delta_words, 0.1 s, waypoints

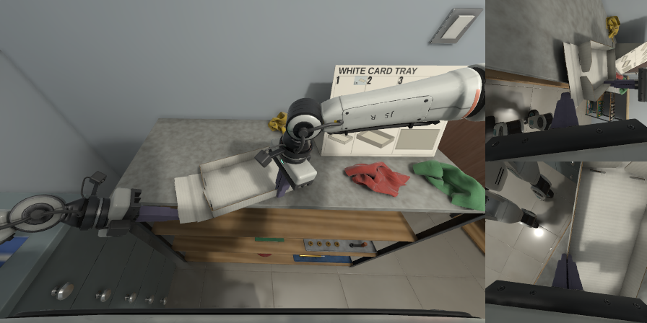R 112 438 264, -1 100 0, -35 -1 94, 1. L -177 451 199, 71 65 27, 61 -76 22, 0. Base. Head 0 49. Camera 1353, 0 75 66, 100 0 0

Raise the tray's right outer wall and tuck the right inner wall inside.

R left 1 down 4 near 1 tipaway 0 close 1 L up 13 near 1 tipleft 1 B500500500 E501500
